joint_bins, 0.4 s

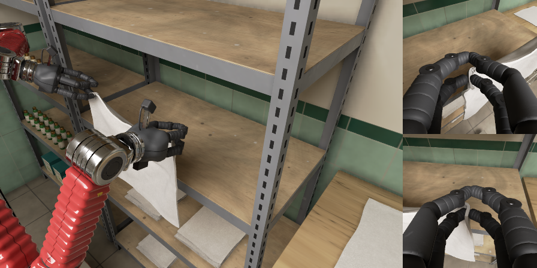R joints 0 33 54 132 70 -86 78, 414 -490 1190, 91 16 -37, 17 -99 0, 0, tips 18 -2 147, 18 7 148, -18 4 146, -18 -9 149. L joints 89 13 -86 133 -153 87 -6, 416 -125 1190, 74 -51 -44, -57 -82 0, 0, tips 18 3 146, 18 -6 148, -18 -9 147, -18 7 148. Torso joints 517. Camera 36 -890 1580, 62 53 -58, 65 -76 0

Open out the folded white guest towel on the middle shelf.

128 127 124 126 124 131 126 0 128 128 128 128 128 128 128 128 128 128 128 128 126 130 126 125 125 123 126 0 128 128 128 128 128 128 128 128 128 128 128 128 128
